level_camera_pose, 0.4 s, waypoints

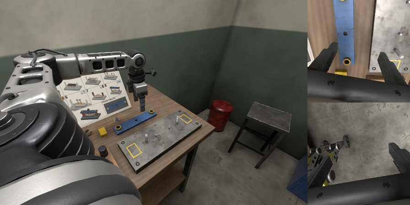R 493 151 -286, 0 100 0, 62 0 -79, 110. L -69 370 508, 0 100 0, 43 0 -90, 78. Base. Head 52 36. Camera 520, 0 58 81, 100 0 0
R623538178500600500562500421110 L483592377500600500543500410078 B500500500 E500500

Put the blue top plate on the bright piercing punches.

L467602378500600500562500421078
